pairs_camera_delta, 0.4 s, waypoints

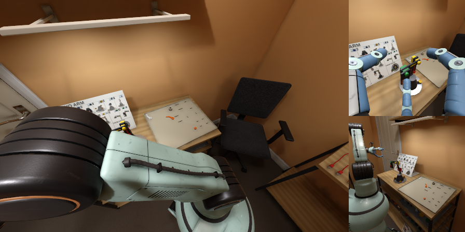R -365 82 426, 21 -61 76, 87 48 14, 84, tips 0 -50 147, 43 25 147, -43 25 147. Base. Head -48 48. Camera 1553, 0 -67 -74

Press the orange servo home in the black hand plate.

position x=+19 y=-8 z=+36 rotation rx=-2.9 ry=-4.2 rz=+27.2 grip=+1 thumb thumb_x=+0 thumb_y=+0 thumb_z=+0 index index_x=+0 index_y=+0 index_z=+0 middle middle_x=-1 middle_y=+0 middle_z=+0 | base forward=+0 left=+0 turn_left=+0.0
